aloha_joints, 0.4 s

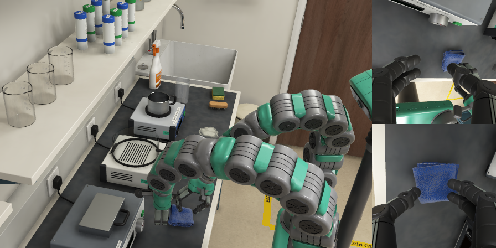R joints -19 0 -11 34 47 10 -35, 469 -54 61, 31 11 -94, 89 31 33, 42, tips 0 -30 145, 12 29 147, -12 29 146. L joints -8 2 8 25 2 21 111, 521 106 172, 10 -33 -94, 27 -90 34, 41, tips 0 30 145, 12 -29 147, -12 -29 146. Camera 218 1109 1170, 20 -82 -53, -96 -28 7
[-0.136, 0.043, 0.148, 0.444, 0.036, 0.367, 1.931, 0.33, 0.000, 0.030, 0.145, 0.012, -0.029, 0.147, -0.012, -0.029, 0.146, -0.333, 0.008, -0.199, 0.594, 0.816, 0.176, -0.603, 0.33, 0.000, -0.030, 0.145, 0.012, 0.029, 0.147, -0.012, 0.029, 0.146]

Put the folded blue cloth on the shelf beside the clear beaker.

[-0.137, 0.043, 0.148, 0.444, 0.036, 0.367, 1.931, 0.33, 0.000, 0.030, 0.145, 0.012, -0.029, 0.146, -0.012, -0.029, 0.146, -0.363, 0.016, -0.175, 0.607, 0.819, 0.146, -0.604, 0.33, 0.000, -0.030, 0.145, 0.012, 0.029, 0.147, -0.012, 0.029, 0.146]
